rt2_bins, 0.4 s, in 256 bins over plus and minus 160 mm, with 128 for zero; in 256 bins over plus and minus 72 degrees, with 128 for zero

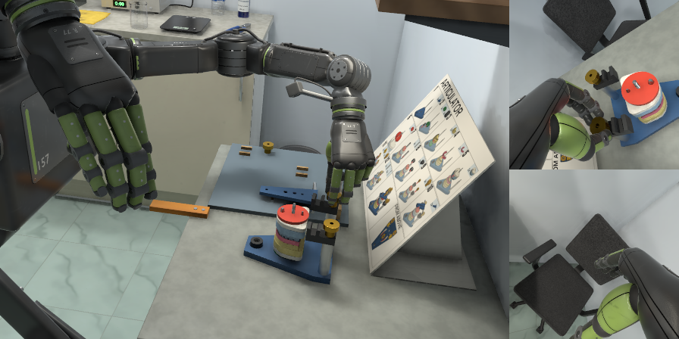R 357 -309 379, 0 0 -100, 86 -51 0, 96, tips 15 -12 123, 21 106 124, 4 106 125, -13 107 122, -28 104 102. L 577 138 123, 0 0 -100, -27 96 0, 17, tips 23 -31 124, 24 -64 125, 5 -61 125, -10 -42 56, -22 -41 51. Base. Camera 583 -726 645, -16 85 -49, 97 22 7

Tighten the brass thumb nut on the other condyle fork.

0 128 128 128 128 128 128 0 128 128 128 128 128 128 128 128 128 128 128 128 128 128 128 128 128 128 128 128 128 249 126 129 129 128 128 128 128 127 129 128 128 128 128 128 128 128 128 128
